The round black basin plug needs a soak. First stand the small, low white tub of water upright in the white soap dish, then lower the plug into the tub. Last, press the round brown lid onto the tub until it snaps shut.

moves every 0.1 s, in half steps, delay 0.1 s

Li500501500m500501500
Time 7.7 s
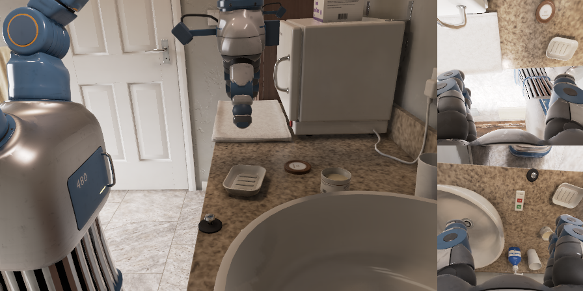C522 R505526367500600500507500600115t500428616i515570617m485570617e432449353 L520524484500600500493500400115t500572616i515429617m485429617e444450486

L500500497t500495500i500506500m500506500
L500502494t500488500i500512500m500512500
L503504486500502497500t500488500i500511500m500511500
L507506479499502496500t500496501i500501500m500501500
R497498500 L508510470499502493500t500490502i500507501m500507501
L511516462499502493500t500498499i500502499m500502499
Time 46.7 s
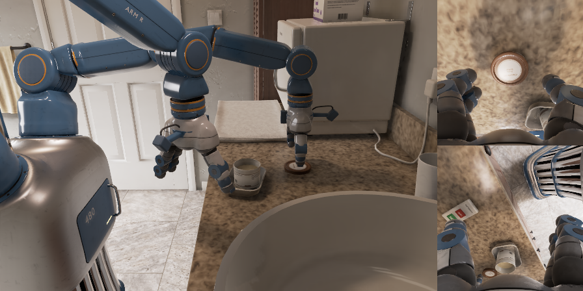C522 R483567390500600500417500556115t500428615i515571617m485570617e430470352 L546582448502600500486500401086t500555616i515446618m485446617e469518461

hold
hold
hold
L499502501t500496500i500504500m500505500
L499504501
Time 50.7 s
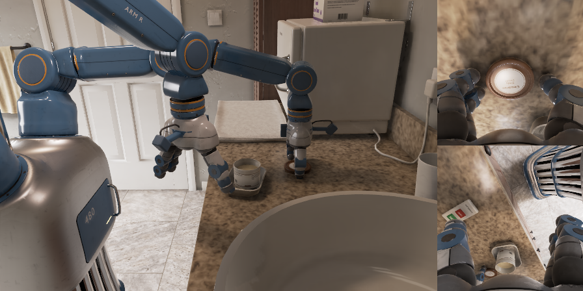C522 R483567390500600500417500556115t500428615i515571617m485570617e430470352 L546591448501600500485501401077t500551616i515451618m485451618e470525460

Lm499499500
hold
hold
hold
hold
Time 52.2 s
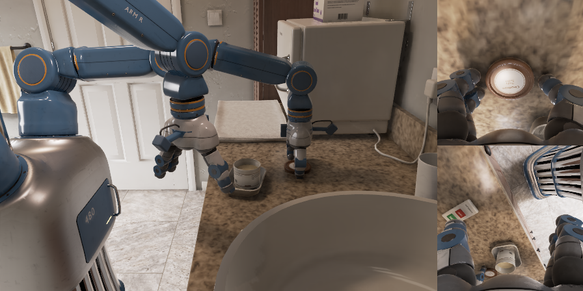C522 R483567390500600500417500556115t500428615i515571617m485570617e430470352 L546591448501600500485501401076t500550616i515452617m485451617e470525460

Li500499500
hold
hold
hold
hold
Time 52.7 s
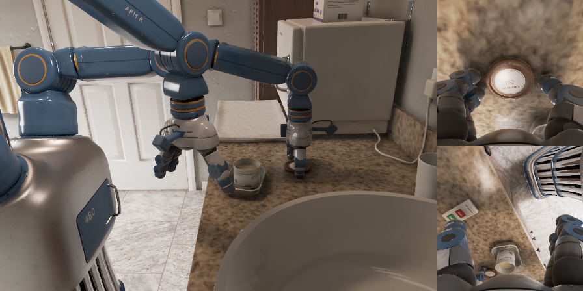C522 R483567390500600500417500556115t500428615i515571617m485570617e430470352 L546591448501600500485500401076t500550616i515451617m485451617e470525460

L497506500t500495500i500506500m500505500
L496506499
Lt500495500
Lt500495500i500505500m500505500
Lt500495500i500505500m500506500
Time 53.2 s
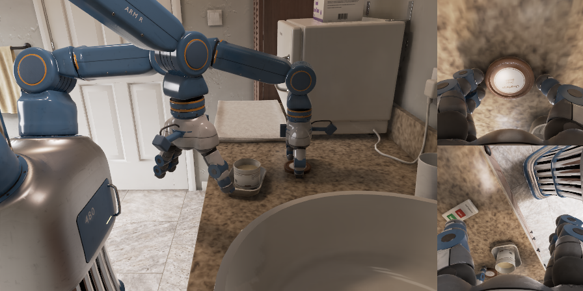C522 R483567390500600500417500556115t500428615i515571617m485570617e430470352 L546591448501600500485500401069t500547616i515456617m485452617e470524461

Lt500495500i500505500
Lt500499500i500500501
Lt500501500m500505500
Li500499500m500505500
Lm500505500
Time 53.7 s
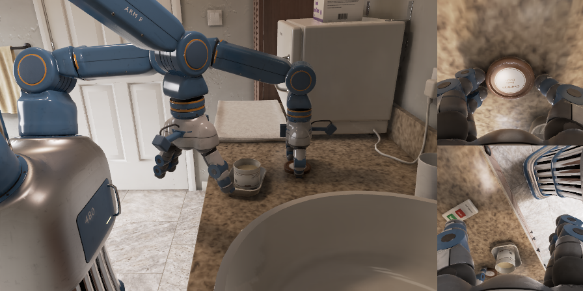C522 R483567390500600500417500556115t500428615i515571617m485570617e430470352 L545591448501600500486500401066t500546616i515458617m485457617e470524461

Lm500505500
Lm500505500
hold
hold
Lt500498500i500501500m500501500
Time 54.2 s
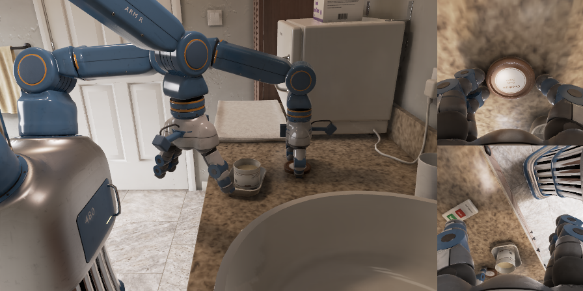C522 R483567390500600500417500556115t500428615i515571617m485570617e430470352 L546591448501600500485500401066t500547616i515457617m485459617e470524461

Lt500495500i500503500m500503500
hold
Li500504500
Lm500504500
hold
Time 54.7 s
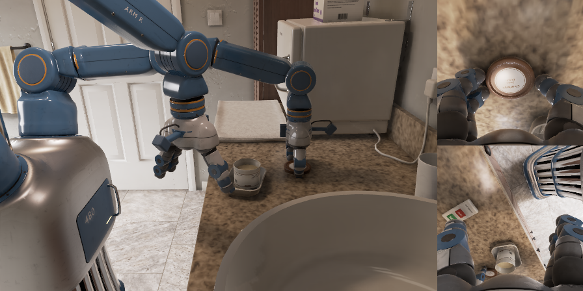C522 R483567390500600500417500556115t500428615i515571617m485570617e430470352 L545591448501600500485500401064t500545616i515458617m485459617e470524461

hold
hold
hold
hold
hold
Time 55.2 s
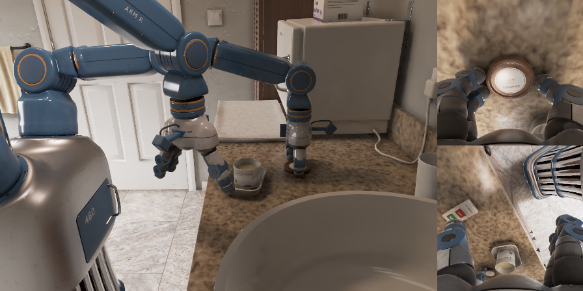C522 R483567390500600500417500556115t500428615i515571617m485570617e430470352 L546591448501600500485500401064t500545616i515458617m485459617e470524461

hold
hold
hold
hold
hold
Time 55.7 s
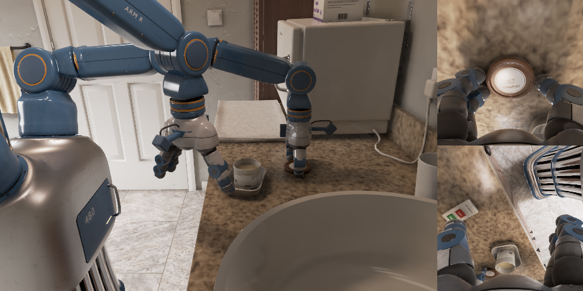C522 R483567390500600500417500556115t500428615i515571617m485570617e430470352 L546591448501600500485500401064t500545616i515458617m485459617e470524461

hold
hold
hold
hold
hold
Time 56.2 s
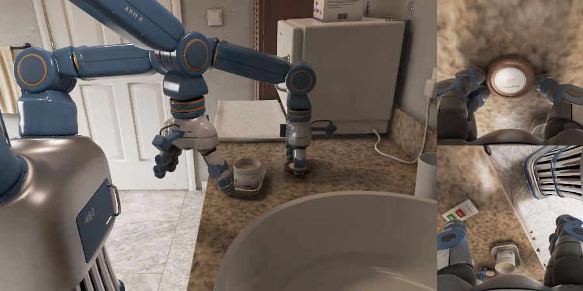C522 R483567390500600500417500556115t500428615i515571617m485570617e430470352 L546591448501600500485500401064t500545616i515458617m485459617e470524461

hold
hold
hold
hold
hold
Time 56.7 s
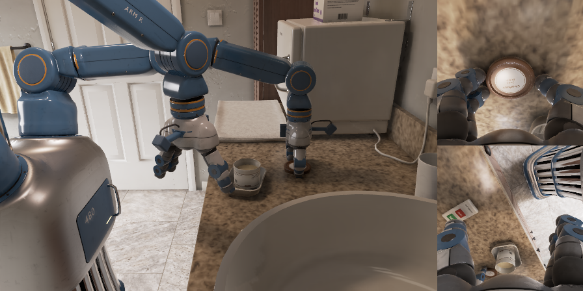C522 R483567390500600500417500556115t500428615i515571617m485570617e430470352 L546591448501600500485500401064t500545616i515458617m485459617e470524461

hold
hold
hold
hold
L499504499t500494500i500505500m500505500
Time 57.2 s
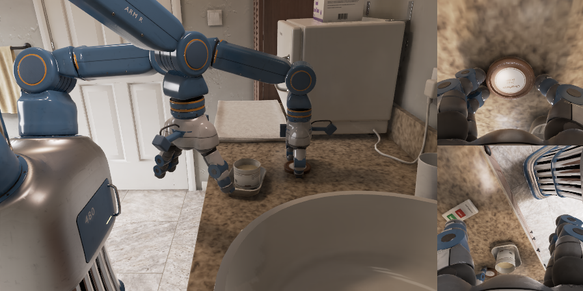C522 R483567390500600500417500556115t500428615i515571617m485570617e430470352 L546591448501600500485500401064t500545616i515458617m485459617e470524461

hold
L500502500t500494499
Lm500506499
Lt500496499i500504499m500504499
hold
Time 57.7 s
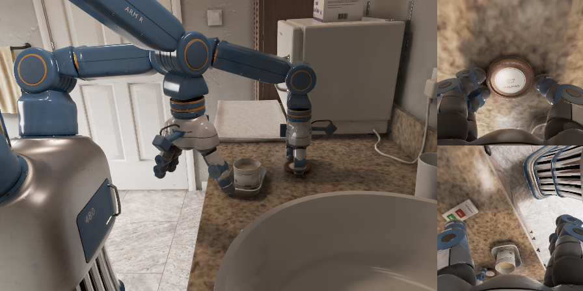C522 R483567390500600500417500556115t500428615i515571617m485570617e430470352 L546591448501600500485500401063t500545616i515459617m485460617e470523461

hold
hold
hold
hold
hold
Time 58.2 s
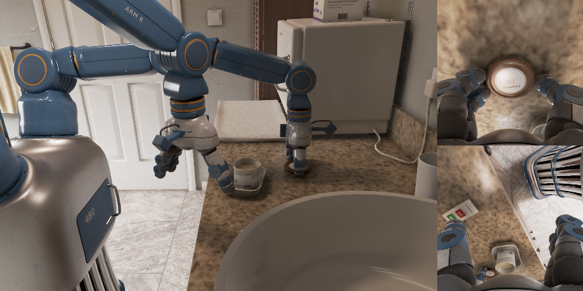C522 R483567390500600500417500556115t500428615i515571617m485570617e430470352 L546591448501600500486500401063t500545616i515459617m485460617e470524461

L500500497
L500498497
L499494499
L497490500
L497488500
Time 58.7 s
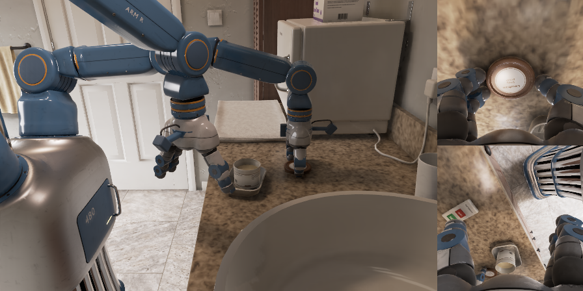C522 R483567390500600500417500556115t500428615i515571617m485570617e430470352 L545591448501600500486500401063t500545616i515459617m485460617e470522461

L497488500
L496488499
L496488499
L497492500
Li499503500m501503500
